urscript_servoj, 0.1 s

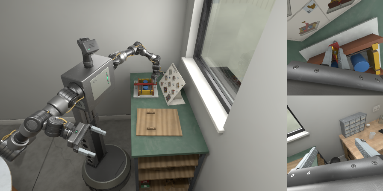R joints -28 79 75 133 -65 -5 -65, 460 -473 557, 93 21 -31, 21 -98 -1, 110. L joints 57 88 -93 76 -56 7 -111, 283 728 96, 0 0 -100, -19 -98 0, 17. Torso joints 927. Base. Camera 853 -840 1229, -33 71 -62, 91 42 0
servoj([-0.4865, 1.3782, 1.3023, 2.3282, -1.1294, -0.0820, -1.1300]) # right
rq_move(0) # right
servoj([1.0014, 1.5386, -1.6163, 1.3199, -0.9702, 0.1280, -1.9364]) # left
rq_move(216) # left
set_torso([0.927])
set_base([0.000, 0.000, 0.0000])

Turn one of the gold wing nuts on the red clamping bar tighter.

servoj([-0.4868, 1.3762, 1.3016, 2.3260, -1.1285, -0.0811, -1.1337]) # right
servoj([1.0018, 1.5433, -1.6154, 1.3305, -0.9661, 0.1232, -1.9494]) # left
rq_move(255) # left
set_base([0.000, 0.000, -0.0002])
